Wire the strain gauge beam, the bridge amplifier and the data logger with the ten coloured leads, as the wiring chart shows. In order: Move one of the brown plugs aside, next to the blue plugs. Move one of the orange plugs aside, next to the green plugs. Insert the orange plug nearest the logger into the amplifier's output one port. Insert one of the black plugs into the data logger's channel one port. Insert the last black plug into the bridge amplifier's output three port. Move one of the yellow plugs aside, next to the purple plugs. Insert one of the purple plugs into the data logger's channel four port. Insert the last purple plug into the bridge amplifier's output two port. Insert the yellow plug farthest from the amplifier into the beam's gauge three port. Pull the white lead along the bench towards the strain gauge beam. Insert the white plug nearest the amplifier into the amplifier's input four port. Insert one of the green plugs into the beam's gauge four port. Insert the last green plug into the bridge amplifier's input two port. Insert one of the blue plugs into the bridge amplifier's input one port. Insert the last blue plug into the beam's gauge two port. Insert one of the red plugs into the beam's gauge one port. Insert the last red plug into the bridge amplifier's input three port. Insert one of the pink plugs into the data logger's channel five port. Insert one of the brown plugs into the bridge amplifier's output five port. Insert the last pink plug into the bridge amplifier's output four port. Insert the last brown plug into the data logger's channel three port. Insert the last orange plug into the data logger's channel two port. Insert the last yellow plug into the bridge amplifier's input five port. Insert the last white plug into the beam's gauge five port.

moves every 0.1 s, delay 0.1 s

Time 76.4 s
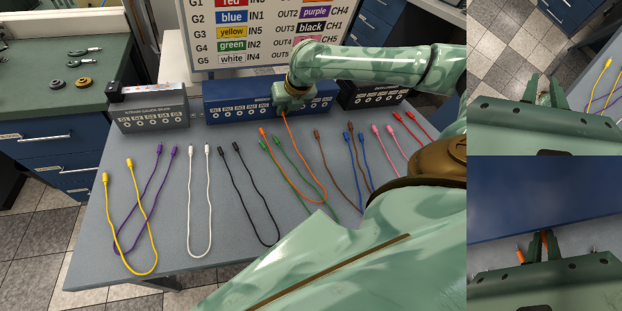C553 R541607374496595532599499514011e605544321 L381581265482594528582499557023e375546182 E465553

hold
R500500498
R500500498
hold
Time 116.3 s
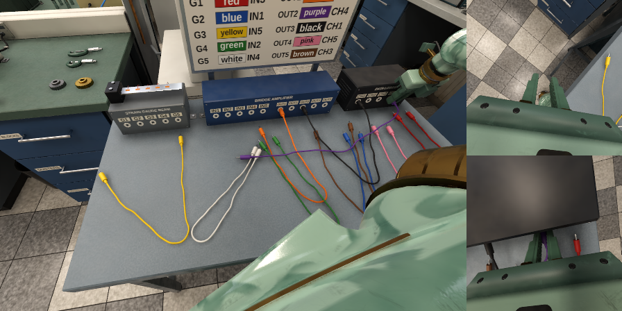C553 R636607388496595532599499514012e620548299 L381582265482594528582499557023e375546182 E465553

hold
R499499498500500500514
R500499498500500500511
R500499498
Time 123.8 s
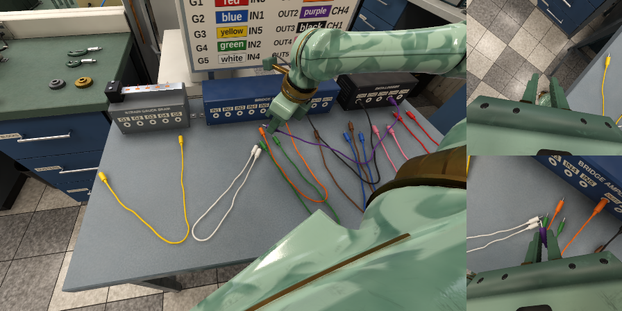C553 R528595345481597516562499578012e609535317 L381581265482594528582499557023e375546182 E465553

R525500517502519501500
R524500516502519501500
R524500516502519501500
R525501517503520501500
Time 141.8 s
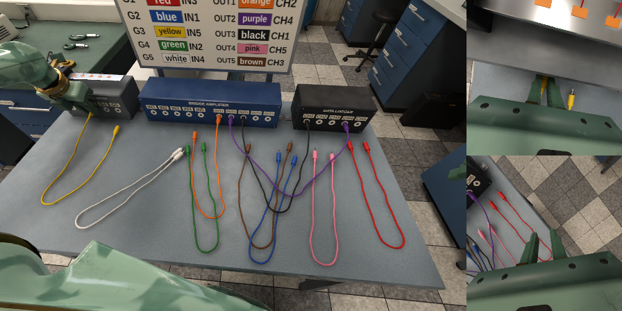C553 R610581296519594528584499446023e635525217 L389606371504594534600499491012e374540284 E519553

L500498498500500500511
hold
hold
hold
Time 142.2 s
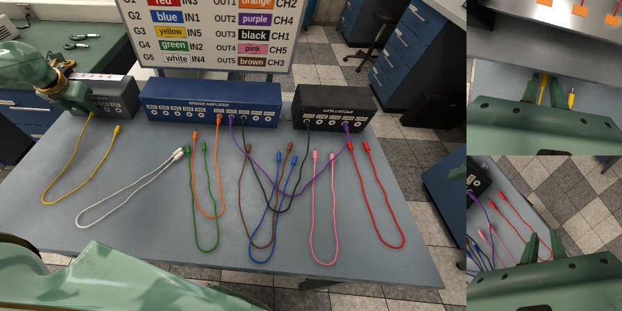C553 R610581296519594528584499446023e635525218 L389606371504594534600499491023e374540284 E519553

L500495498
L500487496
L503478491500501500500
L509474487500503500500
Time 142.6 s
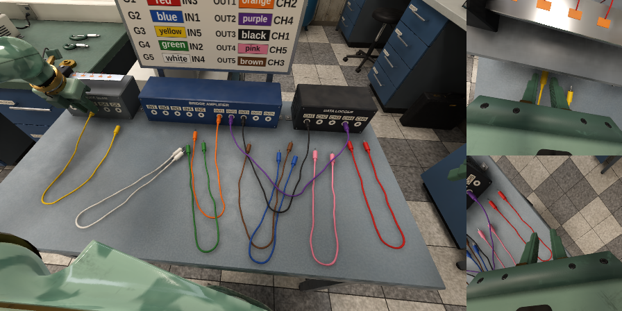C553 R610581296519594528584499446023e635525218 L389603370504594534600499491023e373539283 E519553

L521478483500506500500
L533485480499508500500
L542488478499510500500
L547489477500511500500
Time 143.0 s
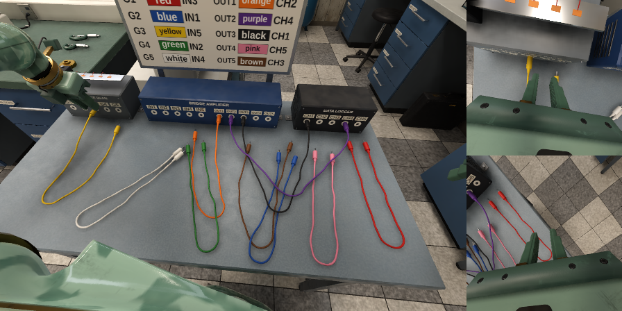C553 R610581296519594528584499446023e635525218 L400594362507594533598499481023e371535279 E519553

L550493475500511499500
L553497474499511499500
L553501475499512500500
L553504475500512500500
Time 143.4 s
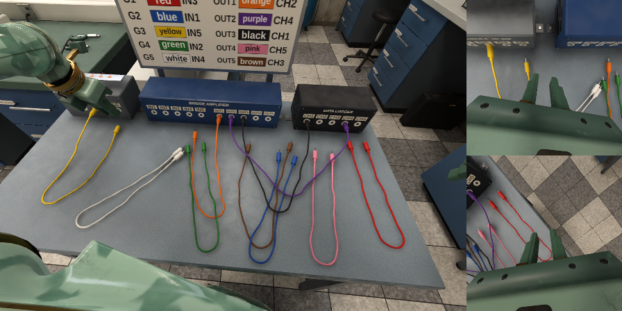C553 R610581296519594528584499446023e635525218 L421592352512594532594499466023e371534278 E519553

L551507475500511499500
L549508475499511499500
L545508477499511499500e510511519
L541507480500510499500e513510520
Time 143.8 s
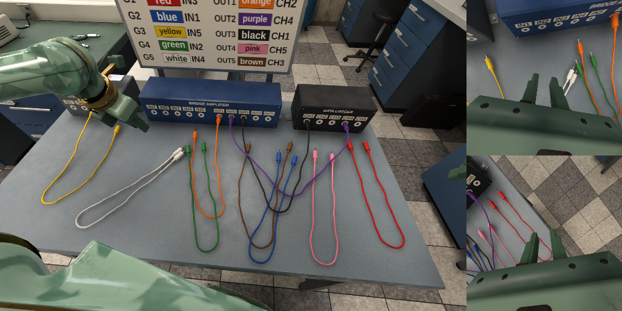C553 R610581296519594528584499446023e635525218 L442595341518594529587499451023e374539284 E519553

L533505484500507500500e511508518
L526505487500506500500
L517503491
L510502495500502499500
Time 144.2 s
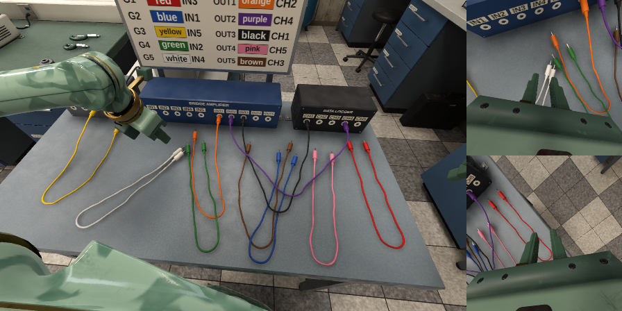C553 R610581296519594528584499446023e635525218 L454597336520594527582499443023e378543292 E519553

hold
L501500499500501500500
hold
hold
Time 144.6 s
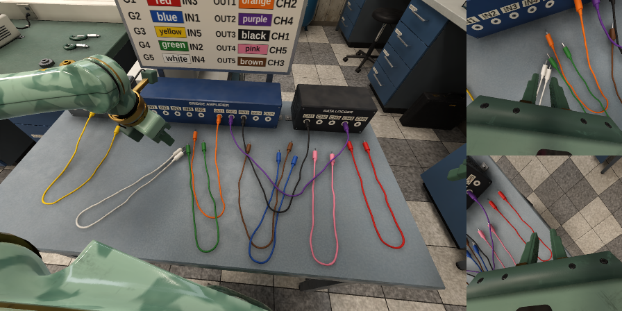C553 R610581296519594528584499446023e635525218 L457598335521594527581499441023e379544293 E519553

L496502495498501501487
L491505490496502502500
L484510483494504504500
L480514478492506506500
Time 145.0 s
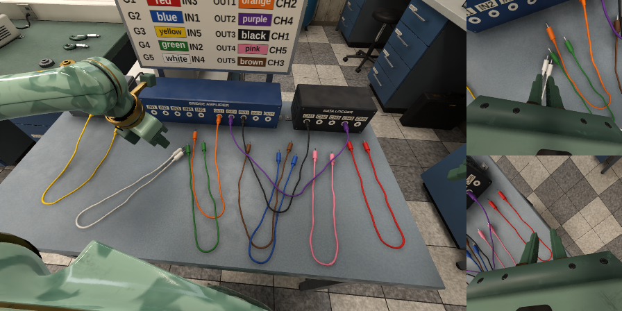C553 R610581296519594528584499446023e635525218 L454599332520595523579498439009e379543292 E519553

L484520482493506507500
L492525489494504506500
L499527497496502503500
L502525502
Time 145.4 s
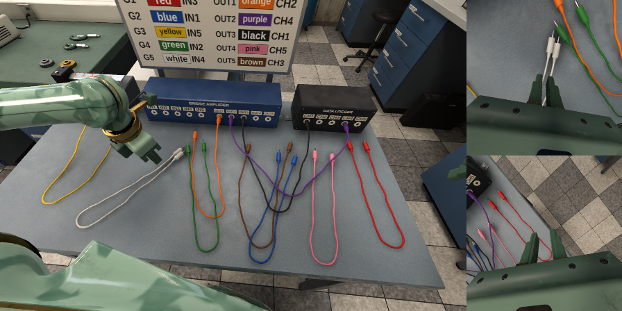C553 R610581296519594528584499446023e635525218 L449609326513598512575498434009e377544290 E519553

L502518502
L502511501
hold
hold
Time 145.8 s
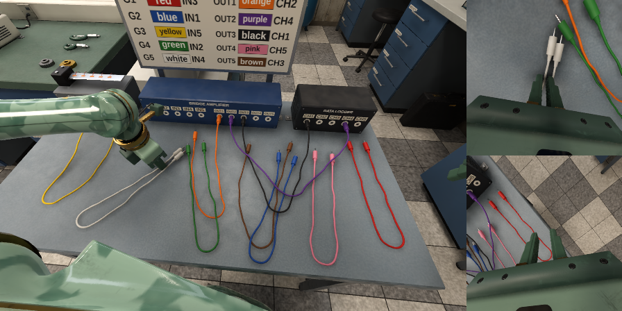C553 R610581296519594528584499446023e635525218 L450615327513599511574498433009e379547293 E519553

L500503500500500500491
hold
hold
hold
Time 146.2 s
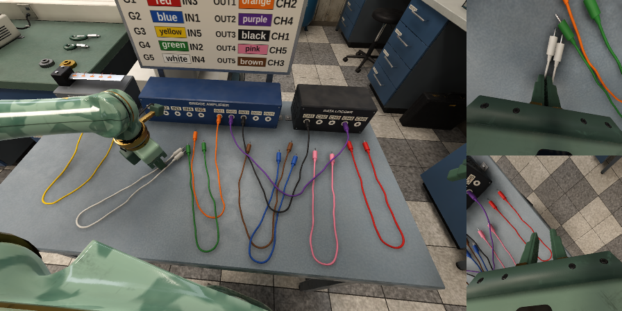C553 R610581296519594528584499446023e635525218 L450615326513599511574498433003e379547292 E519553

L497499501500498500500
L492495502500496500500
L484493505500491500500
L475493508500486500500
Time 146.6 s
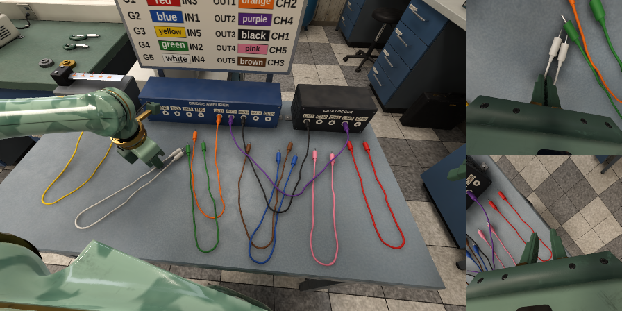C553 R610581296519594528584499446023e635525217 L447614327512599512577498437003e378547291 E519553

L467495512500483500500
L464497515500481500500
L463498516500480500500
L463499515501481501500
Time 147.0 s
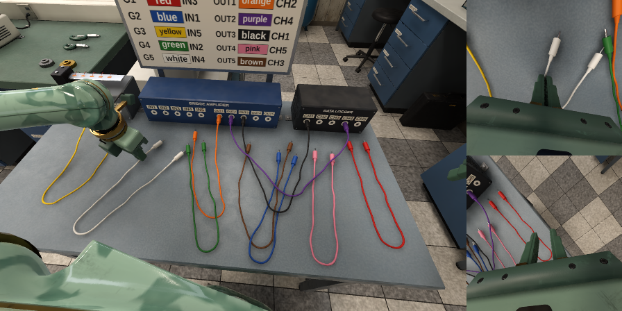C553 R610581296519594528584499446023e635525218 L434613332509599514591498459003e374541285 E519553

L467501513501483501500
L472505512500485500500
L478507509500488500500
L486506506500492500500
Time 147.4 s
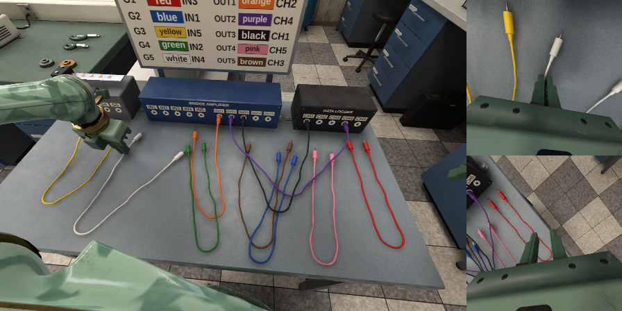C553 R610581296519594528584499446023e635525218 L421614338505599516598498482003e372538281 E519553

L492503503500496500514
L496501501500498500512
hold
hold
